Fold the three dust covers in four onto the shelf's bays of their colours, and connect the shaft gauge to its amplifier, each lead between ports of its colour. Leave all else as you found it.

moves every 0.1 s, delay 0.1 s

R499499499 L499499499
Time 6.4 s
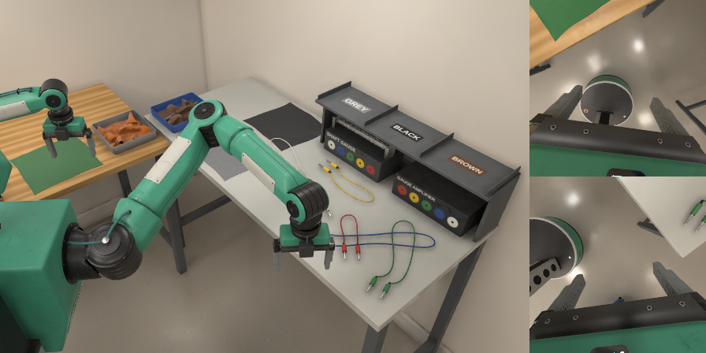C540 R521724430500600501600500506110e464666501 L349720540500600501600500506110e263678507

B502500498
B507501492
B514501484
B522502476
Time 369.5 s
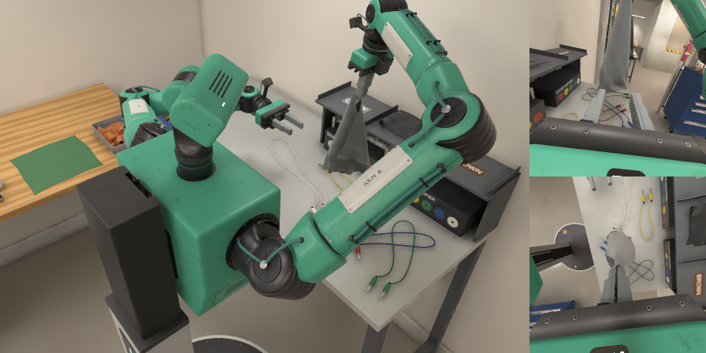C540 R560649507490599510577501564002e581609410 L525699544570507429429500430040e394697575

L501488467500492500500e495508496
R500499498 L501488467500492500495e498507497
L502488467500492500500
L503489467500492500500
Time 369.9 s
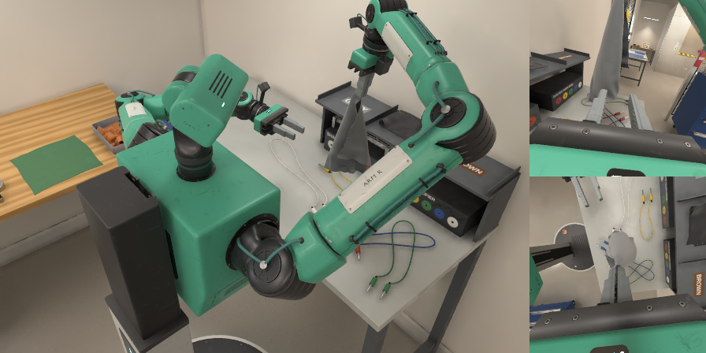C540 R560648507490599510577501564002e581609410 L526694530578507438438500422035e391699573

L507491469500492500500
L510494472500492500495
L510496481500494500500
L507497489e513485507
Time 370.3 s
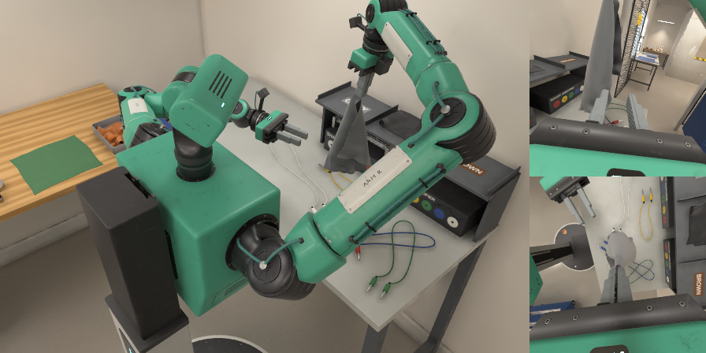C540 R560648507490599510577501564002e581609410 L529691518585506448447500415030e394694576

L506499492500498501500e512486506
L506500491500498501500e515476507
L506499492501498500500
L506498492
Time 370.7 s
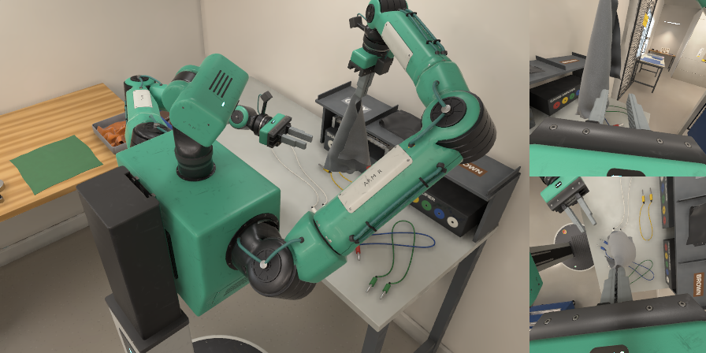C540 R560648507490599510577501564002e581609410 L532690514587506451451500413030e399685579

L506499491500499500500
L506500492500497501497
L511500489500495501500
L518500484500493500500
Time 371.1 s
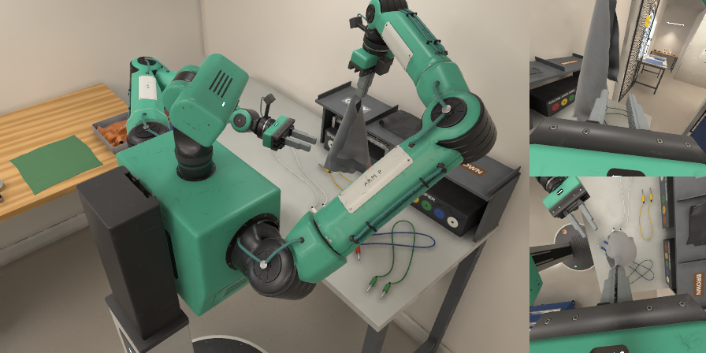C540 R560648507490599510577501564002e581609410 L534690512588506453453500412027e406670581

L519501484501494501500
L513501488501495501500
L506500494
hold
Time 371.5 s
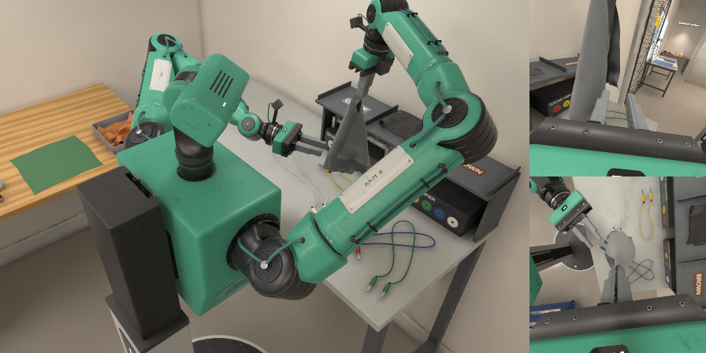C540 R560649507490599510577501564002e581609410 L542690507592506461461501408027e423653582

L499499499
hold
hold
hold
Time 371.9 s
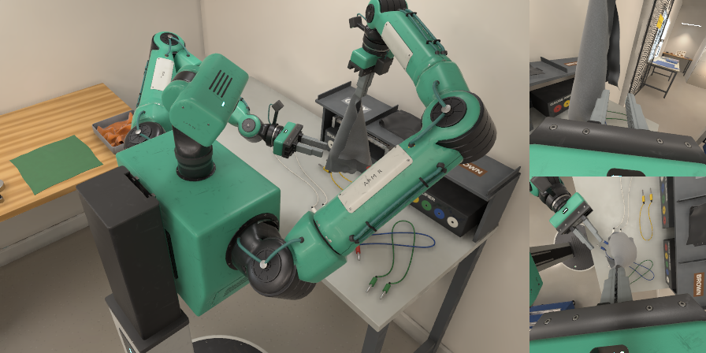C540 R559648507490599510577501564002e581609410 L542690506592506461461500408027e424653581

hold
hold
L502499497
L505499496500499500500
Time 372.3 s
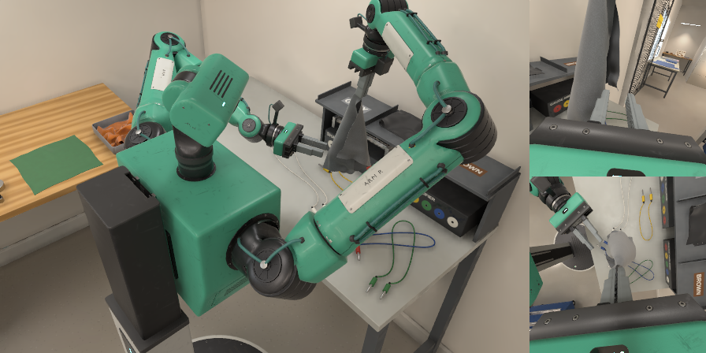C540 R560648507490599510577501564002e581609410 L542690506592506461461500408027e424653581

L510499494500497500500
L513499492500497500500
L516499490500497500500
L517499490500496500500
